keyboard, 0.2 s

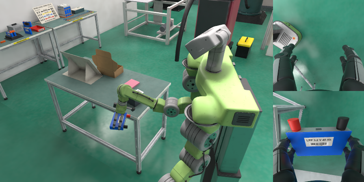R -152 998 1077, -22 98 3, -15 0 -99, 126, tips 19 -78 144, 18 81 142, -18 80 143, -18 -77 144. L -120 1066 357, 0 100 0, -85 0 -52, 126, tips 18 74 147, 18 -74 147, -18 -74 146, -18 74 146. Base. Camera 1182, -2 58 82, 100 3 0

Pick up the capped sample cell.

B -34 -12 3.1
